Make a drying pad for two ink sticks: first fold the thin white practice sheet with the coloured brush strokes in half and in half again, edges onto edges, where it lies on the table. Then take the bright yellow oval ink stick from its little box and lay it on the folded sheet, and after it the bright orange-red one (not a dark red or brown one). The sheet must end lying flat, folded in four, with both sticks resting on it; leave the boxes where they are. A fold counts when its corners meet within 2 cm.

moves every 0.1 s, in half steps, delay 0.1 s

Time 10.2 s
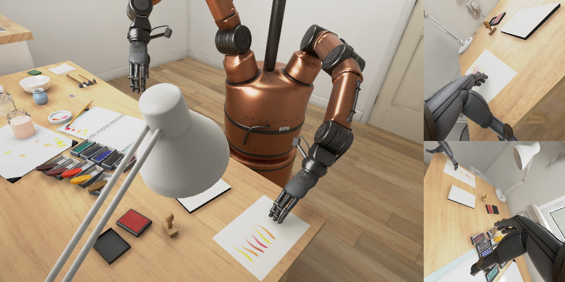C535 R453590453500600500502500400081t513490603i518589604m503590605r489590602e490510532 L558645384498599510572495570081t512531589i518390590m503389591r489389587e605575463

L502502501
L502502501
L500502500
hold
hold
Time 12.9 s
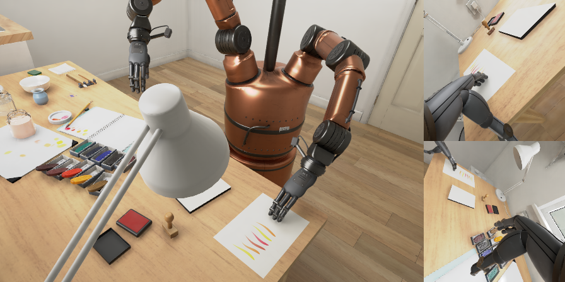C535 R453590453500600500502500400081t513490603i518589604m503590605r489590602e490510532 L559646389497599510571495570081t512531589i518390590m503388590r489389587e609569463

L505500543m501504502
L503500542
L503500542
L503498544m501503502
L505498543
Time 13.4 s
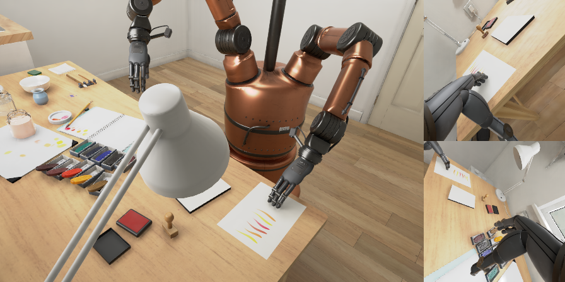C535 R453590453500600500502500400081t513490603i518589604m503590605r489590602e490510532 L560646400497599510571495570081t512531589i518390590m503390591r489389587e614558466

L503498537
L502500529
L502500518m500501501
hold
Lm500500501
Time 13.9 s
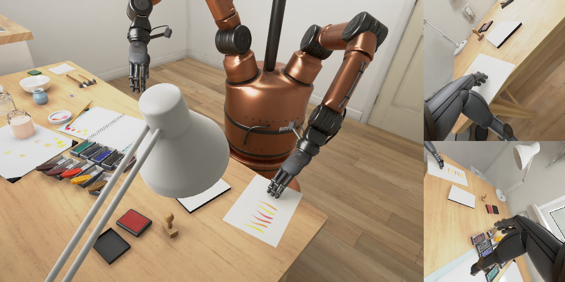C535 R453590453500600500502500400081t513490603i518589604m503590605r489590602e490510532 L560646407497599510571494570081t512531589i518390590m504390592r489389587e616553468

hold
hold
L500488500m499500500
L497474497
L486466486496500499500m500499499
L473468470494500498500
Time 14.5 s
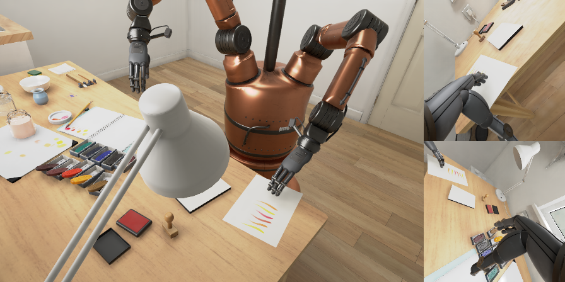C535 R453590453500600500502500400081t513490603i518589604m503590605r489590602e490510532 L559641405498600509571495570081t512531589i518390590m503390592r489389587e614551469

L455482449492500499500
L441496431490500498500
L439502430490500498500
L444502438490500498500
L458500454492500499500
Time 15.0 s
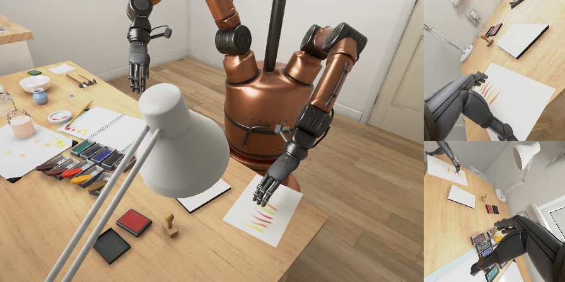C535 R453590453500600500502500400081t513490603i518589604m503590605r489590602e490510532 L545640389499600502571499570081t512531589i518390590m504389591r489389587e599564465

L472500468494500500500
L486498482
L496500494
hold
hold
L501500496499494502500
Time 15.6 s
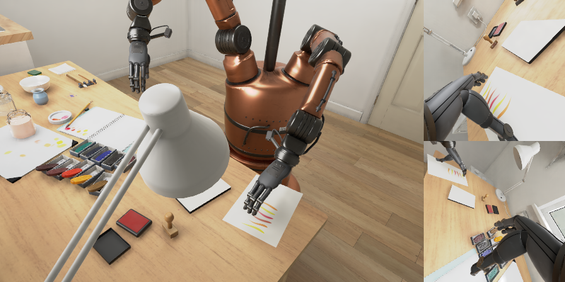C535 R453590453500600500502500400081t513490603i518589604m503590605r489590602e490510532 L541640384500600499571501570081t512531589i518390590m504389591r489389587e594571465

L504502495499486502500
L505502493500480500500
L505504493500476500500
L505512493500476500500
L503518493498482499500
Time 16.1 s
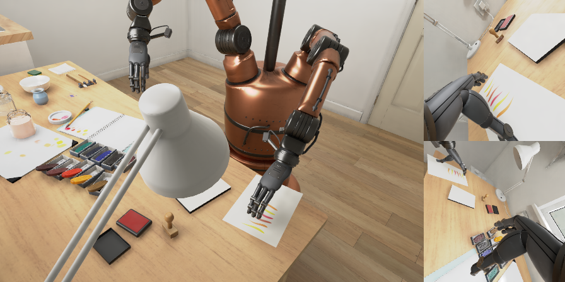C535 R453590453500600500502500400081t513490603i518589604m503590605r489590602e490510532 L542641383499600499559502581081t512531589i518390590m504389591r489389587e591569466

L501524496498490499500
L500522500
L501514503
L502504501
hold
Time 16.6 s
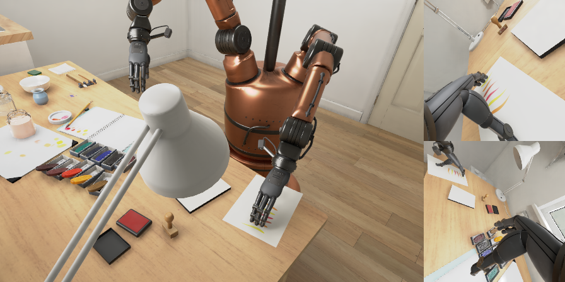C535 R453590453500600500502500400081t513490603i518589604m503590605r489590602e490510532 L542646382499600498553502585081t512531589i518390590m504389591r489389587e589572466

hold
L500500500
L500504500
L500506500
L500506500
L500506500
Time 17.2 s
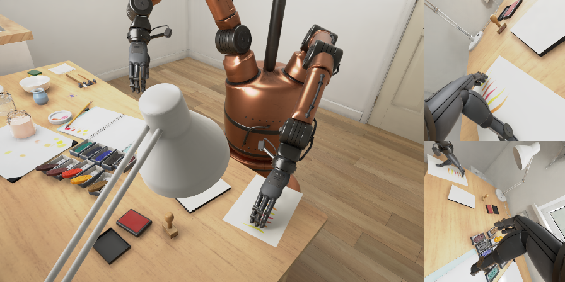C535 R453590453500600500502500400081t513490603i518589604m503590605r489590602e490510532 L542647382499600498553502585081t512531589i518390590m504389591r489389587e589573466

L500506500
L500506500
L499506502
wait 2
Lt501497504i500507506m500506505r500506505
Lt501490509i500513510m500512509r500512510
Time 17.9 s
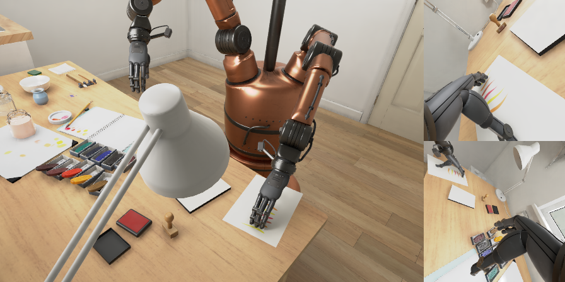C535 R453590453500600500502500400081t513490603i518589604m503590605r489590602e490510532 L542648382499600498553502585081t512531589i518390590m503389591r489389587e589574466

L501508503t500488509i500514509m500513509
L501512503502500501500t500489508i500516510m500514509r500512508
Li500514508m500515508r500513506
L502516505t500492505i500510505m500515507r500505503
L503518508t500491505i500510504m500509504r500504502
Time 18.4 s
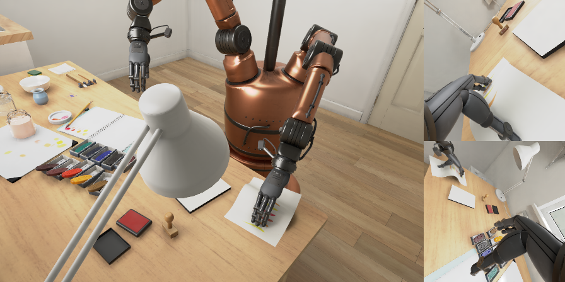C535 R453590453500600500502500400081t513490603i518589604m503590605r489590602e490509532 L542645381498600496553504585081t512524596i517404601m504400601r489408600e589573466

L503518508t500490506m500509504r500503501
L503518508t500488506m500509503
L502516505t500487506m499509503
L502516505t500485506m500506501r500502501
L502514505t501472507i500511503m500510502
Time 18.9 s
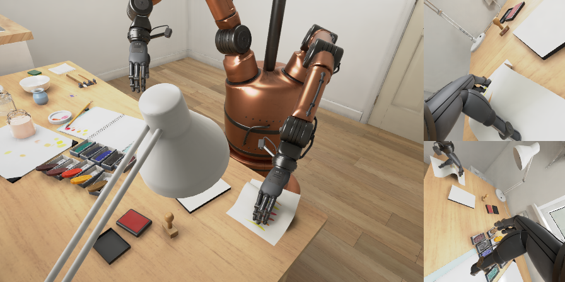C535 R453590453500600500502500400081t513490603i518589604m503590605r489590602e490510532 L542645381498600497553504585081t512520599i517410603m504403603r489411602e589572466

L502512505t501457506i500520504m500514502r500502500
Lt502453504i500522504m500516503r500502500
L502516501t502463502r500504500
L500516500t502480500i500504500m500507500r500505500
L500516500t502495499i500497499m500501500r500507500
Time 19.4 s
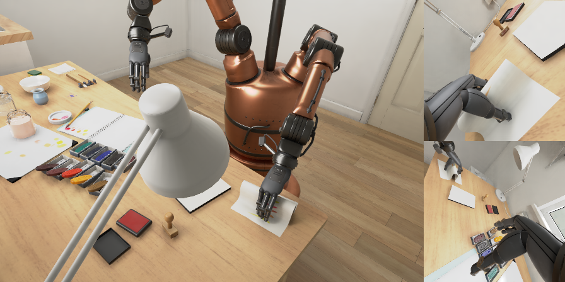C535 R453590453500600500502500400081t513490603i518589604m503590605r489590602e490510532 L542643382499600499553501585047t512486607i517432608m504421606r490416602e589571466

L500514500t501503499i500493499m500498500
L500510500t501506499i500493499m500497500r500504500
Lt501507499i500495499r500503500
Lt501509499i500497499
L501508503m500501499r500503500
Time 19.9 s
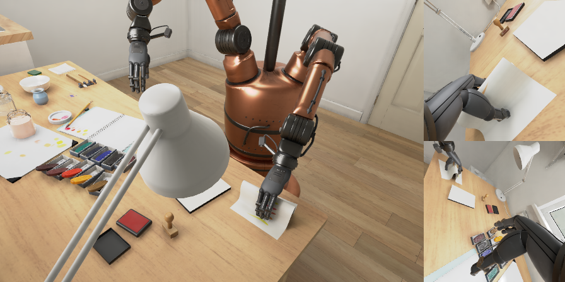C535 R453590453500600500502500400081t513490603i518589604m503590605r489590602e490510532 L542643382499600499553502585054t512489606i517424607m504420606r490423602e589571466

R500500500 Lr500503500
Li500500499
L501508503r500502500
Lt501503499
Lm500501500r500502500
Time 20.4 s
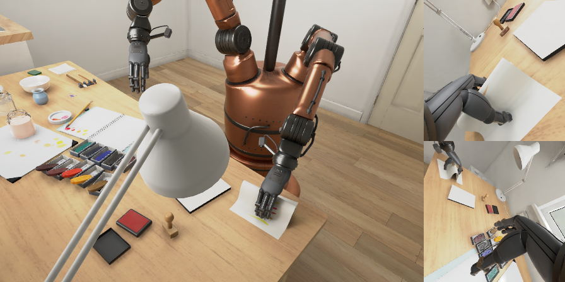C535 R453590453500600500502500400081t513490603i518589604m503590605r489590602e490510532 L542643382499600498553502585059t512494605i517424605m504421605r490427602e589571466

Lt500502499i500501500r500502500
Lt500501500i500502500m500502500r500503500
Lm500502500
Lt501491500i500507500m500505500r500502500
Lt502478498i500514500m500508500
Lt503464492i500521498m500512499r500502500
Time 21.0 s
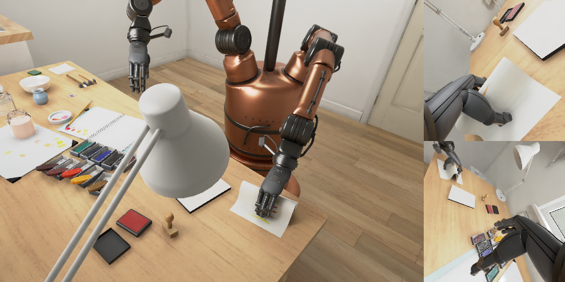C535 R453590453500600500502500400081t513490603i518589604m503590605r489590602e490510532 L542644382499600499553502585052t512492604i517429605m504426605r490430602e589571466

Lt503463488i500522496m500514498r500505500
Lt503472488i500520494m500515497r500510500
Lt501486494i500514496m500513498r500513500
Lt500497500i500508498m500507500r500511500
Lt499503503i499505499m500502501r500508500
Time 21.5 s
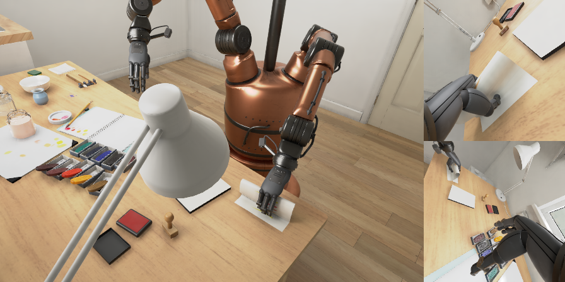C535 R453590453500600500502500400081t513490603i518589604m503590605r489590602e490510532 L542644382499600498553502585000t515457597i518448603m504446602r490442602e589571466

L499504502t498506504i499504500m500500502r500506500
Lt498509504i500502500
Lt499508503r500503500
Lt499506503i500500501r500503500
Lt500505502i500499501
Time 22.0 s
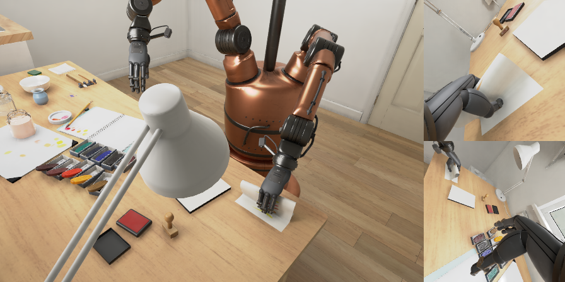C535 R453590453500600500502500400081t513490603i518589604m503590605r489590602e490510532 L542644382498600498553503585005t513466602i518450604m504447604r490449603e589570466

Lt500504502
hold
Lt500503501i500498501
Lr500501500
Lt500502500i500499500
Lt500497499i500502499m500501500
R503500497500498500500 Lt501493498i500504499m500502500
R515506482500494500500 L500504500
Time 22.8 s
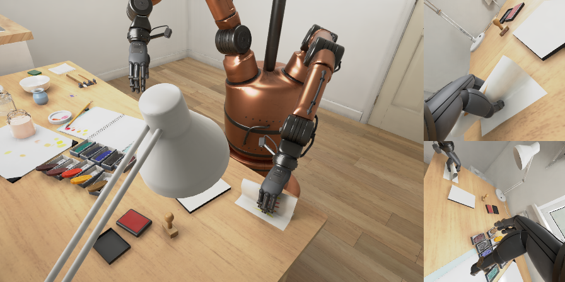C535 R453590453500600500503500400081t513490603i518589604m503590605r489590602e490510532 L542644382498600498553502585004t513466602i517452604m504448604r490452603e589570466

R528512466500488500500 L500502500
R539518448500482500500 L500500500m500501500r500501500
R549520439500478500500 L501498503t500497499i500502499
R555522433499476497500 L500496500
R556524431498474499500 L500492500m500501500
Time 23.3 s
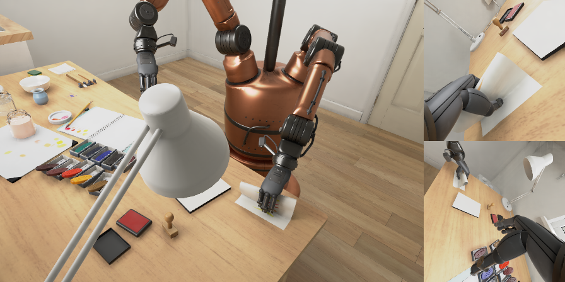C535 R464595438501600500520500402081t513490603i518589604m503590605r489590602e486514523 L542644382499600499553502585000t513464602i518452604m504450604r490453603e589570466

R557524429498474499500 L500492500t500497499
R559524430498474499500 L500490500
R559524430500474500500 L496486499497504501500
R557524429501474498500 L493480497497508503500t500497499i500503500r500501500
R557524429499474497500 L489470494494514504500
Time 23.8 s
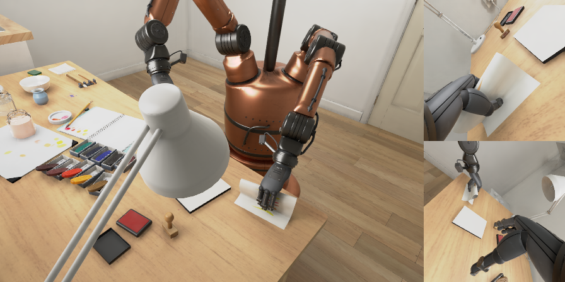C535 R478601421501600500541499409081t513490603i518589604m503590605r489590602e483520510 L541641382498600497555503583000t514464602i518452604m504450604r490453603e590569467

R557524429498474499500 L486466491491518507500
R559524430498474499500 L484474492484514513500t500496499i500504499m500501500r500501499
R559524430498474499500 L483484494476508519500
R557524429498476499500 L483492494473504522500r500501500
R556524431498476499500 L483498494472502524500t500495499m500501500r500501500
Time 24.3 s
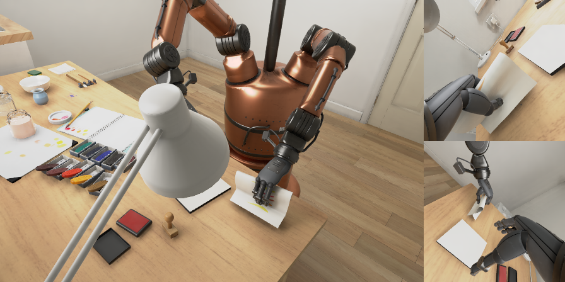C535 R495609399503600500564498423081t513490603i518589604m503590605r489590602e485537487 L536634379484597481562525574000t513464602i518453605m504451604r490454602e598567465

R558526432498476499500 L483502494471500525500
R560528433497478501500 L484502496471500525500i499505498r500502500
R560532437495486502500 L486504497472500524500t500495498m500502500
R561536440494492504500 L491510501472500524500
R564540445492496505500 L505524515475500521500i500506498
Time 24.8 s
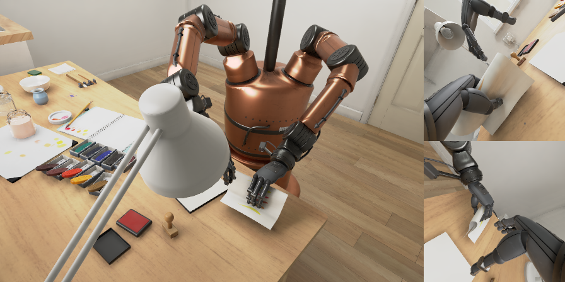C535 R512617381501600498576497435081t513490603i518589604m503590605r489590602e496556470 L532635377464582456553557563000t513463602i517452605m504452604r490455603e611580462

R564544449491498507500 L517532522481500516500
R558548460493500506500 L519532524489500511500
R551552472 L514526520
R537546486 L507514511r500501500
R523536496
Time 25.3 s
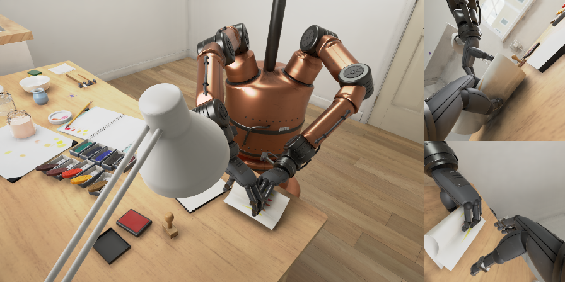C535 R526630372498600494577498436081t513490603i518589604m503590605r489590602e508571463 L536642381457575449547567557000t513463603i518452605m504452605r490455603e620590463

R511518500
hold
R502500501 Lt500494498
hold
Li499506498
R501502503
R505512508503500497500
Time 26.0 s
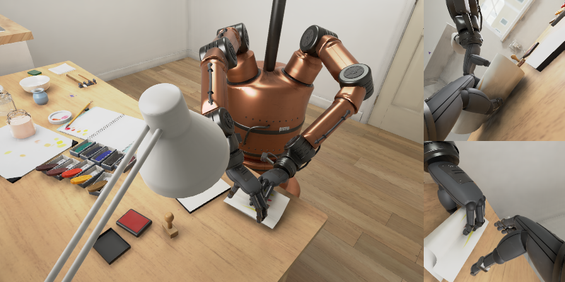C535 R528633372498600493577497436081t513490603i518589604m503590605r489590602e509572463 L536642381457575449548566558000t513463603i518452605m504452605r490456603e620590463

R510522514508502495500
R513530518509502493500 Li500507498
R511532517508502495500
R507528511
R504520506501500498500 Lm500502499r500501499
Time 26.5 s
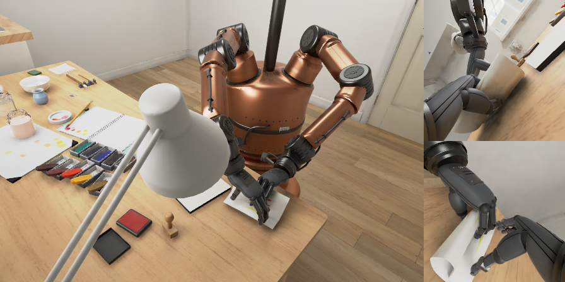C535 R530639375502600499576498435081t513490603i518589604m503590605r489590602e508574463 L536642381457575449548566558000t513463603i518452605m504452605r490456603e620590463

R501510503
hold
Lr500501500
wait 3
R500502500
R500506500
